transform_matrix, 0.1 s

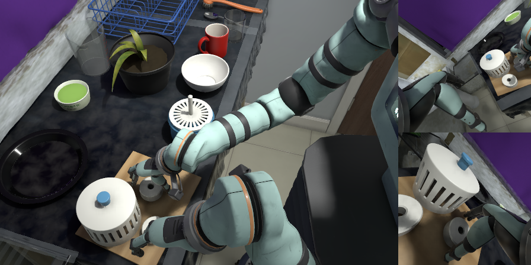R 484 -132 37, 0 0 -100, 97 -25 0, 80, tips 12 -7 104, 18 85 106, 4 86 105. L 395 89 242, 0 0 -100, -100 0 0, 81, tips 13 10 103, 18 -89 104, 3 -89 105. Base. Camera 341 273 768, 4 -62 -78, -100 -5 0
right matrix: 0.255 0.967 0.000 0.484 0.967 -0.255 0.000 -0.132 0.000 0.000 -1.000 0.037; gripper: 0.080; thumb: 0.012 -0.007 0.104; index: 0.018 0.085 0.106; middle: 0.004 0.086 0.105
left matrix: 0.000 -1.000 -0.002 0.395 -1.000 0.000 0.001 0.089 -0.001 0.002 -1.000 0.242; gripper: 0.081; thumb: 0.013 0.010 0.103; index: 0.018 -0.089 0.104; middle: 0.003 -0.089 0.105
base: 0.000 0.000 0.000

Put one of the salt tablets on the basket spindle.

right matrix: 0.254 0.967 0.000 0.484 0.967 -0.254 0.000 -0.132 0.000 0.000 -1.000 0.030; index: 0.018 0.086 0.105
left matrix: 0.000 -1.000 -0.003 0.395 -1.000 0.000 0.002 0.089 -0.002 0.003 -1.000 0.242
